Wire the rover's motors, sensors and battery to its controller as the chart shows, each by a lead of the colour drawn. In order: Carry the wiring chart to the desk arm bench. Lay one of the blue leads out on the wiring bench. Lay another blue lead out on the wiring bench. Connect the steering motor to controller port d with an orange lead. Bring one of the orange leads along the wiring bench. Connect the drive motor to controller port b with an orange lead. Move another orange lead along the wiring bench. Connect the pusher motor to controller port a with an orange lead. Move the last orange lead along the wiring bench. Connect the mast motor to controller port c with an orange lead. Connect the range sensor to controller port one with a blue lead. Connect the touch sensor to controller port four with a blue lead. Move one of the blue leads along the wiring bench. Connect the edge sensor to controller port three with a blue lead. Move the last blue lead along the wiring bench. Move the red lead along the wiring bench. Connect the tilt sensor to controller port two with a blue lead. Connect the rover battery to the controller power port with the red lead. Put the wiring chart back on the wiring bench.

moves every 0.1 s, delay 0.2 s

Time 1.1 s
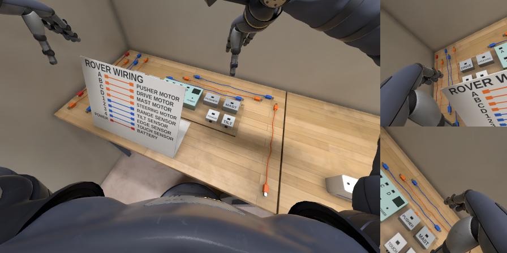C559 R535561348500600500508500600096t515488623i521606624m504606625r487607622l472604602e608534300 L411555351500600500492500400096t515512623i521394624m504394625r487393622l472396602e371556276

hold
R500498500 L500498500
R500493500e500493500 L500493500e500493500
R500486500e500486500 L500486500e500485499
R500480499e500480500 L500480499e500480500
R500476499e500478500 L500475499e501479503
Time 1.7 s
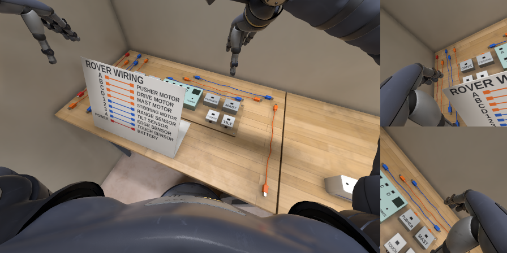C559 R535561348500600500508500600096t515488623i521606624m504606625r487607622l472604602e608535300 L411554351500600500492500400096t515512623i521394624m504394625r487393622l472396602e372557276

R500474500e499477500 L500474500e502479504
R500477500e500478500 L500478500e501480502
R500480500e500479500 L501480500e500479499
R500479500e500479500 L501478500e500477499
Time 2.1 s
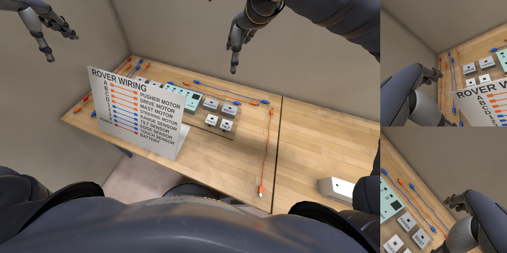C559 R535560348500600500508500600096t515488623i521606624m504606625r487607622l472604602e607534300 L410553351500600500492500400096t515512623i521394624m504394625r487393622l472396602e372556277

R500478500e500479500 L500478500e500478500
R500479500e500479500 L500480500e500480500
R500480500e500479500 L500480500e500480499
R500479500e500478500 L500479500e500478499
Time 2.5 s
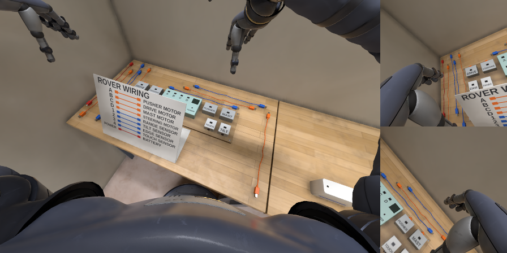C559 R535560348500600500508500600096t515488623i521606624m504606625r487607622l472604602e607535300 L411553351500600500492500400096t515512623i521394624m504394625r487393622l472396602e372557277

R501477499e500478500 L500477500e500477500
R501478499e501478500 L500478499e499477499
R500484500e501480500 L500483499e498478495
R500491500 L500491500e499486497
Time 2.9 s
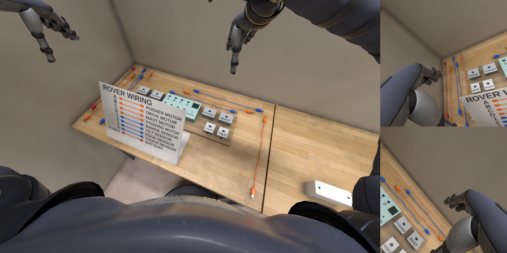C559 R535560348500600500508500600096t515488623i521606624m504606625r487607622l472604602e608535300 L411553351500600500492500400096t515512623i521394624m504394625r487393622l472396602e372557277

Le499495498
hold
hold
hold
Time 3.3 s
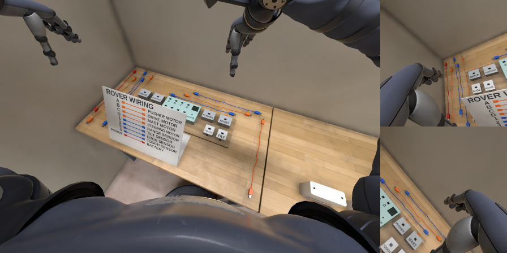C559 R535562348500600500508500600096t515488623i521606624m504606625r487607622l472604602e608535300 L411555351500600500492500400096t515512623i521394624m504394625r487393622l472396602e371556276

hold
B500500503
B500500516
B500500534
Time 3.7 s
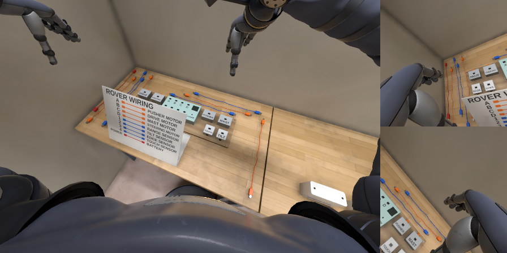C559 R535561348500600500508500600096t515488623i521606624m504606625r487607622l472604602e608535300 L411555351500600500492500400096t515512623i521394624m504394625r487393622l472396602e371556276

R497499500 L498500499 B500500549
R496499500 L496500498 B500500556
B500500553
B500500541
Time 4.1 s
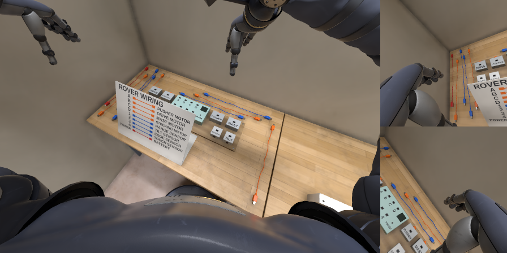C559 R534561348500600500508500600096t515488623i521606624m504606625r487607622l472604602e609534298 L410555351500600500492500400096t515512623i521394624m504394625r487393622l472396602e372556279

L503499500 B500500522
R504500500
R504500500 L504499502
hold
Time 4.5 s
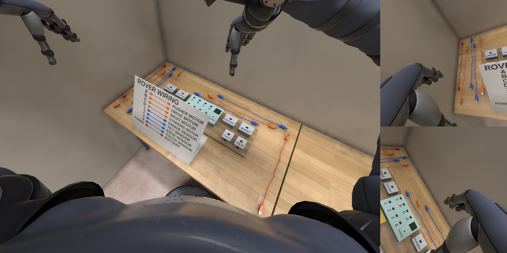C559 R534561348500600500508500600096t515488623i521606624m504606625r487607622l472604602e608534301 L410555351500600500492500400096t515512623i521394624m504394625r487393622l472396602e372556276

L500500500
hold
hold
hold
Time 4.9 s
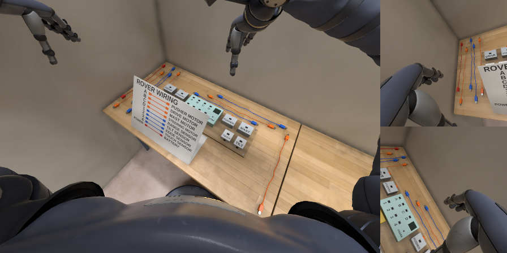C559 R535561348500600500508500600096t515488623i521606624m504606625r487607622l472604602e608534300 L411555351500600500492500400096t515512623i521394624m504394625r487393622l472396602e371556276

hold
R500500500
R497501499499500502500
R493503498498501504500
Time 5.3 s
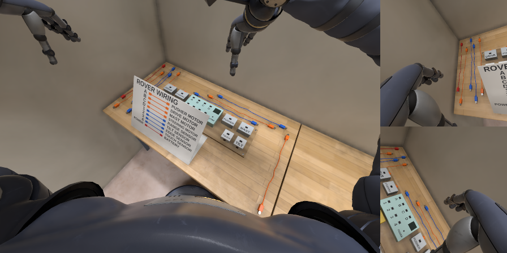C559 R535561348500600500508500600096t515488623i521606624m504606625r487607622l472604602e608534300 L411555351500600500492500400096t515512623i521394624m504394625r487393622l472396602e371556276

R489505497497502507500e499501501
R485507495495502510500e498500501
R481508493493503513500e499502501
R477509491491504516500e498504502
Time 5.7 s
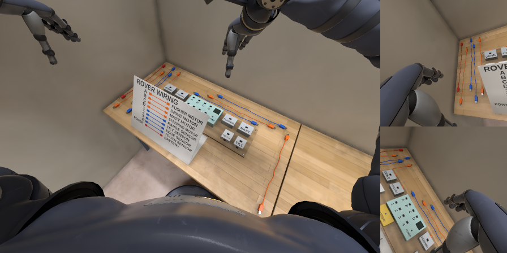C559 R531563347492600496510504599096t515488623i521606624m504606625r487607622l472604602e607535301 L411555351500600500492500400096t515512623i521394624m504394625r487393622l472396602e371556276

R473509490489505518500e497505503
R470508488486507520500e497505503
R467507485483509522500e497505503
R465504484480511524500e498508503
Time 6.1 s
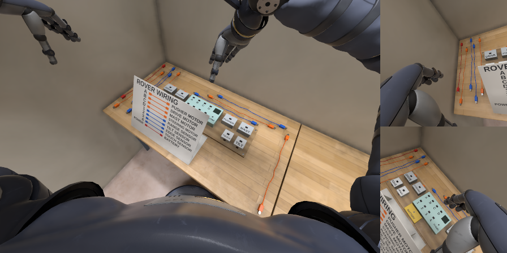C559 R519567342468593483513522597096t515488623i521606624m504606625r487607622l472604602e607537302 L411555351500600500492500400096t515512623i521394624m504394625r487393622l472396602e371556276

R463500484477513526500e498509503
R462496484473515527500e497507503
R462492484469518527500e495508504
R463487487465520527500e495509504
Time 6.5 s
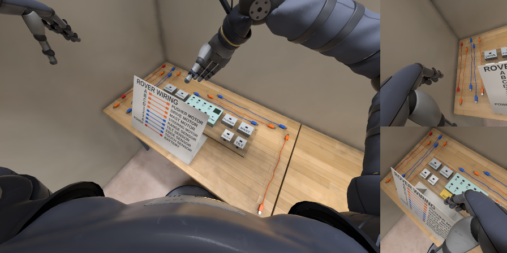C559 R502567335433566466515557581096t515488623i521606624m504606625r487607622l472604602e605539303 L411555351500600500492500400096t515512623i521394624m504394625r487393622l472396602e371556276

R465484491461522527500e495511504
R468481497456524526500e495511504
R472479503452524525500e494511504
R476479510448525524500e494513504
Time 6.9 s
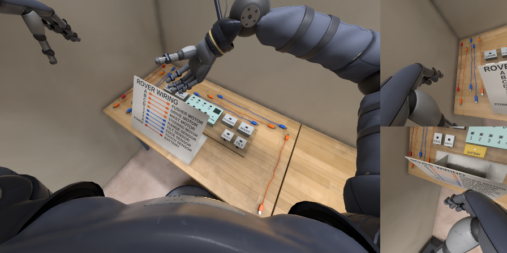C559 R485559330405513471503594535096t515488623i521606624m504606625r487607622l472604602e603543305 L411555351500600500492500400096t515512623i521394624m504394625r487393622l472396602e371556276

R480481518444525523500e495514504
R485485525441525522500e494512504
R489490529439524521500e495512503
R492495532437523520500
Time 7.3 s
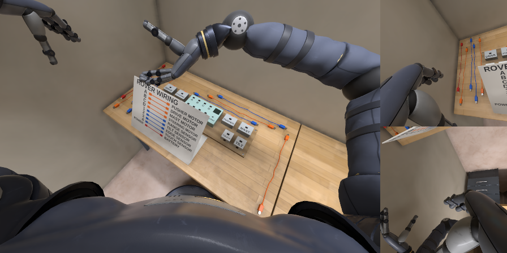C559 R474549337405472516468587462096t515488623i521606624m504606625r487607622l472604602e600549307 L411555351500600500492500400096t515512623i521394624m504394625r487393622l472396602e371556276

R493500534436522520500
R493505532436520519500
R493509530437519519500
R492512526438518519500
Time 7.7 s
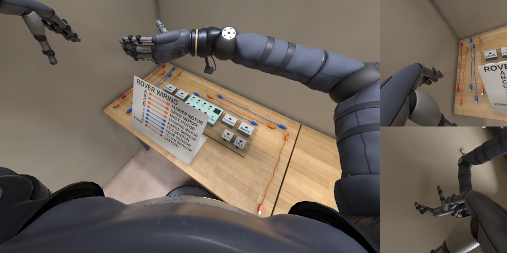C559 R471548353428490568431512429096t515488623i521606624m504606625r487607622l472604602e597552309 L411555351500600500492500400096t515512623i521394624m504394625r487393622l472396602e371556276

R493517523438519519500
R494521519440519519500e486496506
R495526515442520518500e485496506
R496528512444522517500e484498506
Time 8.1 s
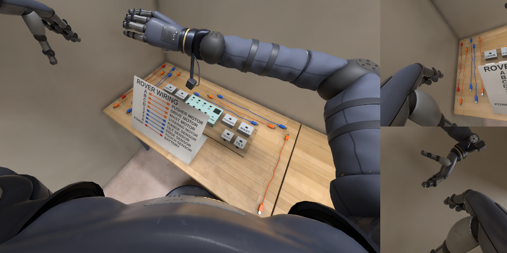C559 R469557365444542571424440476096t515488623i521606624m504606625r487607622l472604602e591552311 L411555351500600500492500400096t515512623i521394624m504394625r487393622l472396602e371556276

R498531508446523516500e486497505
R500532505449525515500e485496505
R503533503451528514500e485497505
R506533501454530512500e486499504
